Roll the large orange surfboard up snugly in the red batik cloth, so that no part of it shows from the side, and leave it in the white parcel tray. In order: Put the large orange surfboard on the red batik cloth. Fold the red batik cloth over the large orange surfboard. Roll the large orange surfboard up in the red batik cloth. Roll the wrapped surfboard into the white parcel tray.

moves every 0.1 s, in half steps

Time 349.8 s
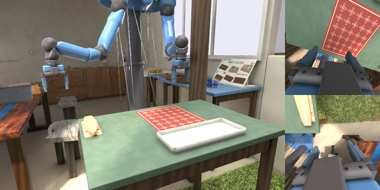C515 R381552482500600500416500445094e430505544 L554552513500600500416500445094e552505592

hold
B503498498
B510492495
B517486491
B520483489
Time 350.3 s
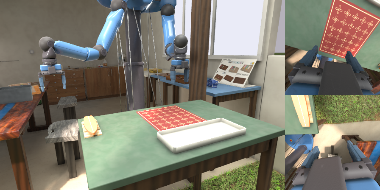C515 R378552479500600500415499447094e428505540 L552552506500600500415500447094e551505586

B518485490
R499504496 B511490493
B505496497
B506498497
B511495494
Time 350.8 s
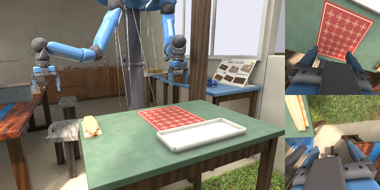C515 R374552474500600500414500449094e426505534 L548552497500600500414500449094e550505576

B518491490
B524488488
B529486486
B533484484
B534483482
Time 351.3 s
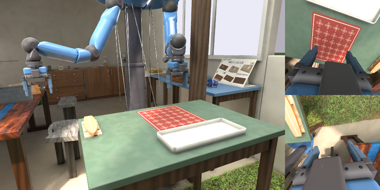C515 R368553462500600500411500454094e423505522 L543553476500600500411500454094e549505559

B534483482
B533484483
B531485484
B528486485
B524488487
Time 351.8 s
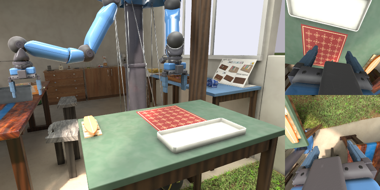C515 R360553452500600500409500459094e418505508 L535553455500600500409500459094e546505536

B519491490
B513494493
B507497497
hold
hold
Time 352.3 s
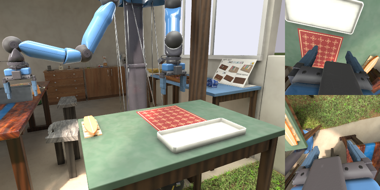C515 R357552450500600500408500461094e416505502 L533553449500600500408500461094e545505528

hold
hold
hold
R516500500 L512500506500510500496
R538496506 L530496516500524500487
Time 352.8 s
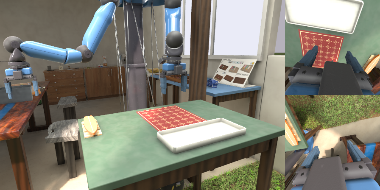C515 R360553450500600500408500461094e417506503 L535552450500600500406500466094e545505528

R566494512 L550494528500540500500
R586492513 L566494538500552500477
R596492513 L574494542500558500500
R598494511498500500500 L574494540500560500490
R596496509496500502500 L572494538500560500500
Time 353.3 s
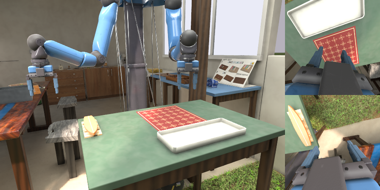C515 R384551453499600499408498461094e432514511 L553551461499600500401500516061e552510537

R594496509494500504500 L572494538500562498491
R594496509492500504500 L572494540498562498500
R596494511492500502497 L574492540496560498490
R598494511494500500500 L576492540496560496500
R598494511494500500500 L574494540496562494490
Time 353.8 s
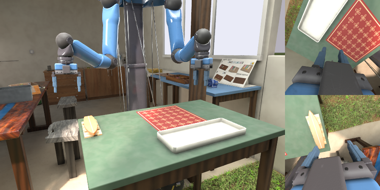C515 R410549456495600492408493461094e447519525 L574549471501600496427503568035e558514547

R596494509 L572494538496562494500
R590496509496500498500 L568494534496556494497
R570498508 L552494528498544494500
R546498506498500496500 L534496520498530496500
R522500502 L518498510500516498500
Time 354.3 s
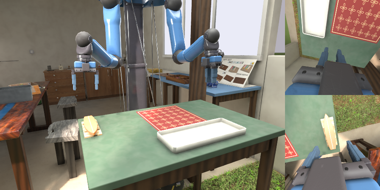C515 R429548459496599489408492462091e453520536 L588548479502600493460507592029e561516554

R506500500
hold
hold
hold
R500506500e500508500 L500508500e500508500
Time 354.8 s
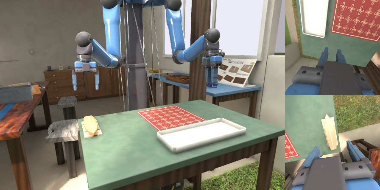C515 R429548459497599489408493462091e453520536 L588548479502600493461507592029e561516554

R500520500e500520500 L500520500e500520500
R500534500e500534500 L500532500e500534502
R500544500e500540502 L500544500e498542502
R500552500e502542504 L500554500e498544506
R500548500e500540502 L500548500e498542504
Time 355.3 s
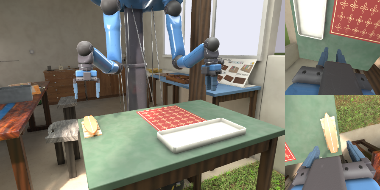C515 R429560459497599489408493462091e454529536 L588559479502600493461507592029e561525554

R500540500e500540500 L500540500e500540502
R500538500e500540500 L500536500e500540500
R500538502e500540500 L500538500e500540500
R500538502e500540500 L500538500e500540500
R500540500e500540500 L500540500e500540502
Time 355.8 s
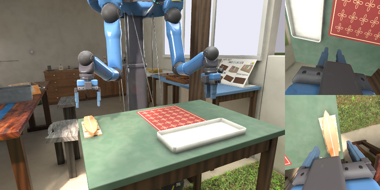C515 R429571459497599489408493462091e454540537 L588570479502600493461507592029e561536554

R500540500e500540500 L500538500e500540500
R500538500e500540498 L500538500e500540500
R500536500e500540498 L500536500e500540500
R500530500e498540496 L500532500e500540498
R500520500e498532494 L500520500e500532498
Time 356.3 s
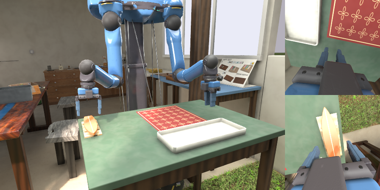C515 R429581459497599489408493462091e453551536 L588580479502600493461507592029e561547554

hold
hold
hold
hold
hold
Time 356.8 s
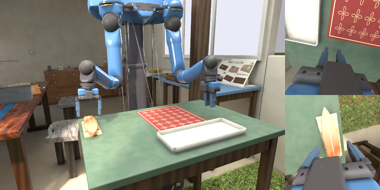C515 R429581459497599489408493462091e453553536 L588580479502600493461507592029e561549554

R500510502504500500500
R498520504506500498500
R498532506510500496500
R498544508514500496500
R498542506512500498500
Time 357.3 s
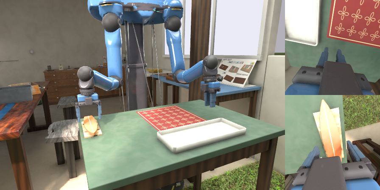C515 R429589460499600498408499461091e453553534 L588580479502600493461507592029e561549554

R500534502506500498500
R500524502
R500514502
R500506500
hold
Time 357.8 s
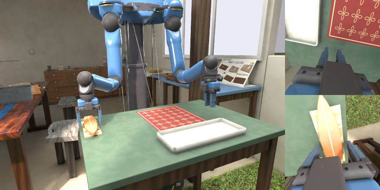C515 R429594460500600500408500461091e453553535 L588580479502600493461507592029e561549554

hold
R500500500500500500460
R500500502500500500460
R500498502500500500460
R500498500
R500500500500500500460
R500500500500500500469
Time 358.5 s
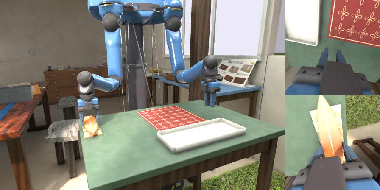C515 R429594460500600500408500461061e453553535 L588580479502600493461507592029e561549554

hold
hold
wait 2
R500488500
R504476502
R520468504498490502500
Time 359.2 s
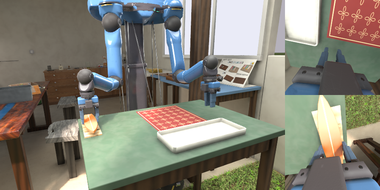C515 R430590460500600499408499460061e453553534 L588580479502600493461507592029e561549554

R540468508494478502500
R568478514494466502500
R590490517498454500500
R598498519500448500500
R600500521502448498500
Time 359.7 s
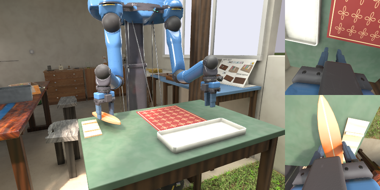C515 R451586465499600496430496428061e454552543 L588580479502600493461507592029e561549554

R600498521502448498500
R600498521500448498500
R600498521500448498500
R602498521500448498500
R602500521500448498500
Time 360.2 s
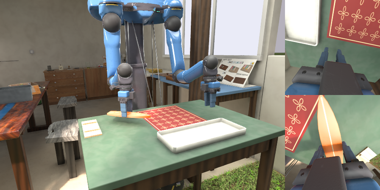C515 R479586471500600496473497404061e450552544 L588580479502600493461507592029e561549554

R602500521500448498500
R602498521498448498500
R602498521498448498500
R600498519500448498500
R600500519502450500500
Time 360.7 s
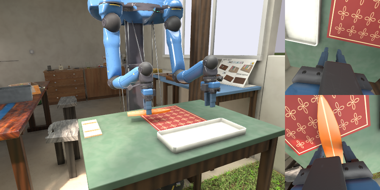C515 R506586478502600496522496402061e452553536 L588580479502600493461507592029e561549554

R594504519502460502500
R586512519504472502500
R578520518506484502500
R574524516504494502500
R570526514
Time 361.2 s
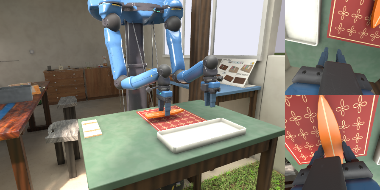C515 R528591483500600499539500408061e464552528 L588580479502600493461507592029e561549554

R564526514
R548526510
R532524506
R516518504
R504510500500500500500
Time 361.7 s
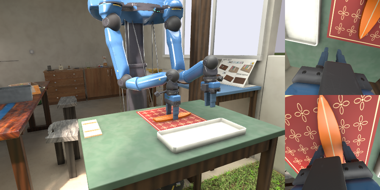C515 R538597485500600500539500408061e470550525 L588580479502600493461507592029e561549554

R500504500
hold
R500500500
hold
R500500500500500500517
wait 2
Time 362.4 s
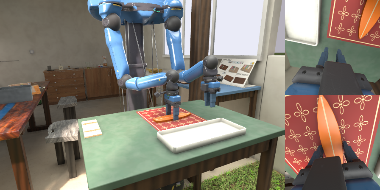C515 R538598485500600500539500408073e470550525 L588580479502600493461507592029e561549554

hold
R500498500
R498488498
R498476494500500500492 L496500498
R494468478 L488504492
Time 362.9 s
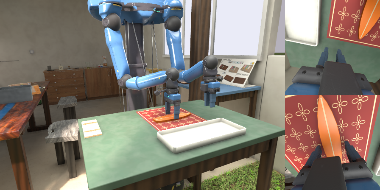C515 R538594484500600500539500408078e470550525 L587581479502600493461507592029e561549554

R490468456500500500478 L478510486502500500500
R484478434 L468516478504500500500
R479488418500500500468 L460518470504500502500
R477494412 L458520468506500502500
R477494412500500502484 L458520470506500502500
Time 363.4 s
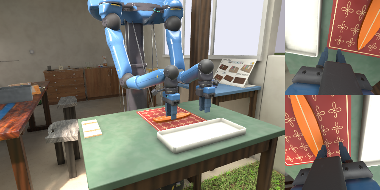C515 R533590463500600500539500408035e474548517 L578585472501600498461503592029e559548549

R480496418 L460522474504500502500
R484502426 L466524474504500502500
R490518448500500500500 L478532480504500502500
R496530468502500500500 L490538486504500502500
R500530484 L498534492
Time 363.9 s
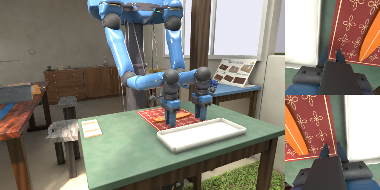C515 R530594448500600502539502408029e478545507 L572594466500600502461498592029e558546543

R500522494500500502500 L500522494500500502500
R500510500 L500510498
R502502502500500500500 L500502502500500500500
hold
hold
R500500498 L500500500
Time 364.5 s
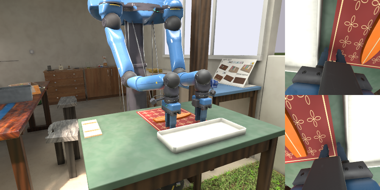C515 R530596448499600502539502408029e478544507 L572596466499600502461498592029e558545543

R500508498 L502508498
R500510498 L502516498
L500514498
R500500500 L500508500
R500502500 L500506500
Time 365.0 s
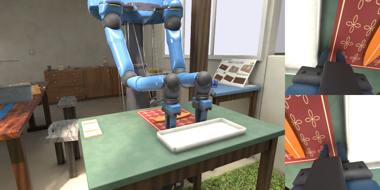C515 R530598448499600502539502408029e478544507 L572599465499600502461498592029e559545542

R500504500500500500492 L500506502500500500493
hold
R500500502500500500485 L498506502500500500485
L498506504
R500500502500500500487 L498506504500500500484
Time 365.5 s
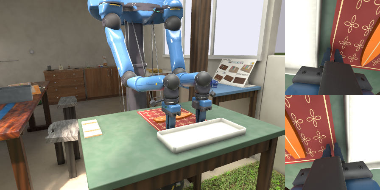C515 R530598448499600502539502408014e478544507 L571599466499600502461498592014e558545543

R500500502 L500506504
R500500502500500500494 L500506502500500500495
R500502502 L500508504
hold
R498504502 L498508504
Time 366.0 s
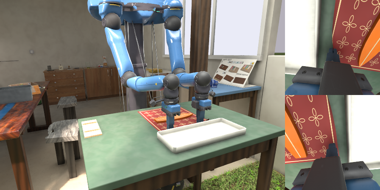C515 R530598449499600502539502408000e478545507 L571599466499600502461498592002e558546543

R498508500
hold
hold
R500498500
R500496502
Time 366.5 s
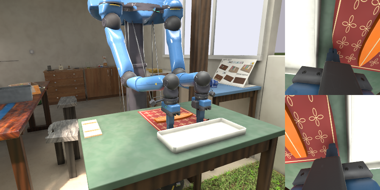C515 R530598449499600502539502408000e478545508 L571599466499600502461498592002e558546543

R500492500 L500506504
R500490500500500500529
R500492500
hold
hold
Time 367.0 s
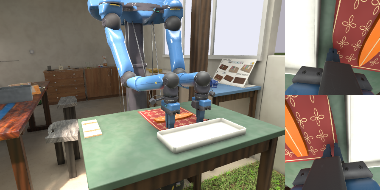C515 R530597449499600502539502408020e478545508 L571599466499600502461498592002e558546543

hold
hold
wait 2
R502498494502500500500
R504498490
R506498488502500502500
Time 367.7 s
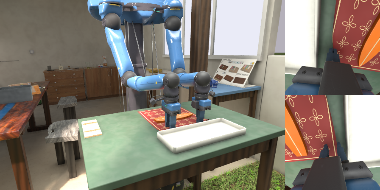C515 R530596448499600503539503408029e478544506 L571599466499600502461498592002e558546543

R506498490502500502500
R504498494
hold
hold
R500500500
R500508500
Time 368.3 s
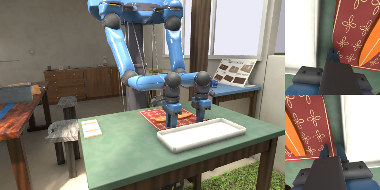C515 R531596447498600504539504408029e480543505 L571599466499600502461498592002e558546543

R500516500
R500516500
hold
hold
R500502500502500500493
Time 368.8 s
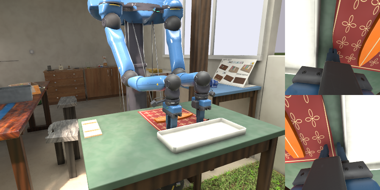C515 R531599447498600503539504408029e480543505 L571599466499600502461498592002e558546543

hold
R500502502500500500485
hold
R498502504500500500479
hold
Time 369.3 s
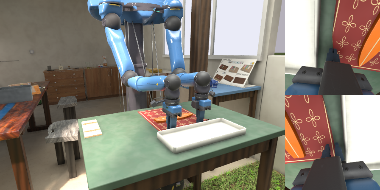C515 R531599447499600503539504408011e479543505 L571599466499600502461498592002e558546543

R498502504502500500494
R500504502
R500506502
hold
hold
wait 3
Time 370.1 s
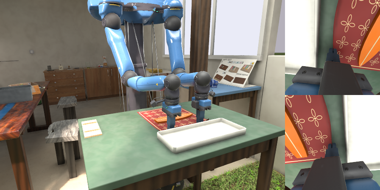C515 R531598448499600504539504408002e479543505 L571599466499600502461498592002e558546543

R498498504498500500500 L498498506500500500500
R496490508494500498500 L496488508496500498500
R494474514490500496500 L494472514492500496500
R490460522488500494500 L492460522490500496500
R486454532488500494500 L488456532490500496500
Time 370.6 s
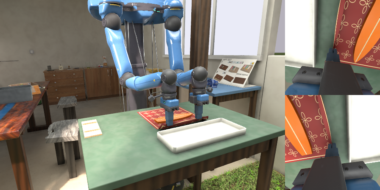C515 R529592451502600496539496408002e475546511 L570592470502600496461505592002e557548549

R484456540488500496500 L484458538490500496500
R482462546490500498500 L482466542492500496500
R478470552492500498500 L480476546492500496500
R476482556492500496500 L478484550492500496500
R476490558492500496500 L478490554492500498500
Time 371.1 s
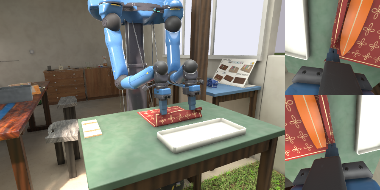C515 R523584465506599487539485409002e466551523 L564585482506599487462514591002e554551564

R476498556494500498500 L478498554494500498500
R478508554496500498500 L480508548494500498500
R482522546496500498500 L484520540496500498500
R484532540496500498500 L484528536496500498500
R484536538 L486530534
